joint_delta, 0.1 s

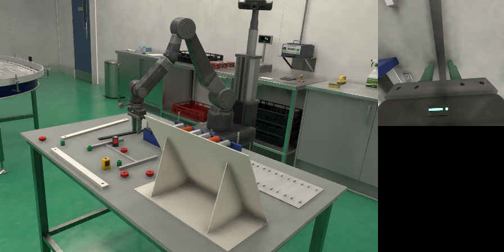R joints 20 43 95 0 42 -16, 471 -222 13, 0 0 -100, -8 -100 0, 35. Torso joints 456. Base. Camera 1420 1067 569, -69 -66 -31, -71 71 6

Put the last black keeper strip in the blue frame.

R500501500500499500471 B500500500
